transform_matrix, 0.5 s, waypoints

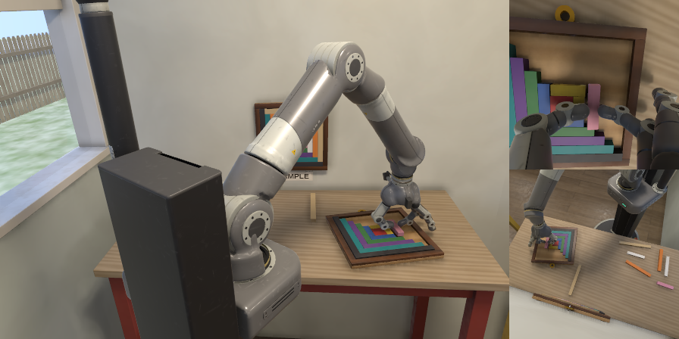R 674 -86 888, 14 7 -99, 74 -67 6, 12, tips 0 -20 158, 30 106 171, 0 16 160, -30 105 171. Base. Camera -383 -481 1573, 66 63 -40, 67 -74 -6
matrix: 0.662 0.737 0.140 0.674 0.735 -0.674 0.072 -0.086 0.147 0.055 -0.988 0.888; gripper: 0.012; thumb: 0.000 -0.020 0.158; index: 0.030 0.106 0.171; middle: 0.000 0.016 0.160; ring: -0.030 0.105 0.171
base: 0.000 0.000 0.000

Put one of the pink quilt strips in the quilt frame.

matrix: 0.668 0.731 0.143 0.668 0.728 -0.681 0.079 -0.084 0.155 0.051 -0.987 0.882; gripper: 0.000; thumb: 0.000 -0.017 0.157; index: 0.030 0.105 0.171; middle: 0.000 0.012 0.159
